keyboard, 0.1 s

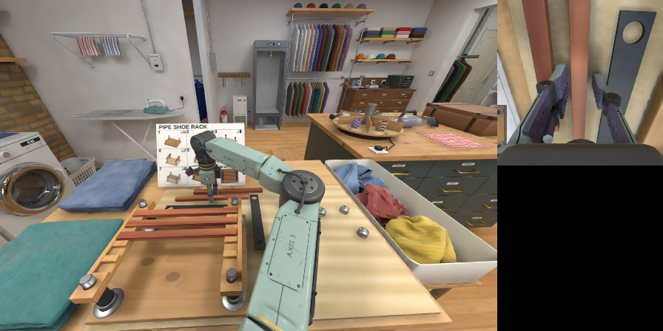R -154 478 531, 0 100 0, 6 0 -100, 31. Base. Camera 510, 0 52 85, 100 0 0

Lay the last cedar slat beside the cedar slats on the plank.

> x31
